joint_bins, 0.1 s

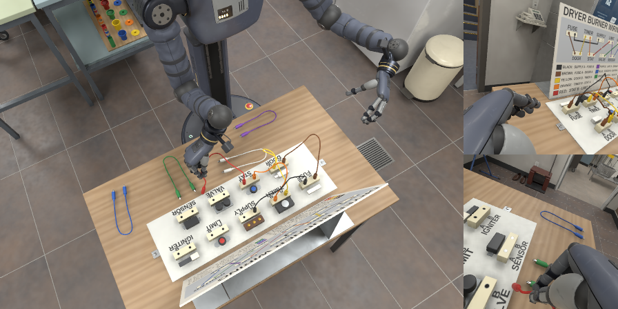R joints 10 -1 -2 116 -43 -111 84, 463 -324 82, 27 -4 -96, -14 -99 0, 0, tips 15 42 126, 17 55 127, 6 44 65, -10 42 58, -22 41 52. L joints 17 31 3 88 88 -74 0, 539 236 139, -15 -79 -59, -96 25 -9, 96, tips 15 12 123, 21 -106 124, 4 -106 125, -13 -107 122, -28 -104 102. Torso joints 763. Camera 941 -442 1131, -42 20 -89, 51 86 -4

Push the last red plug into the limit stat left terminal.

125 129 125 128 128 129 135 0 128 128 128 128 128 128 128 128 128 128 128 128 128 128 128 128 128 128 128 128 128 128 255 128 128 128 128 128 128 128 128 128 128 128 128 128 128 128 128
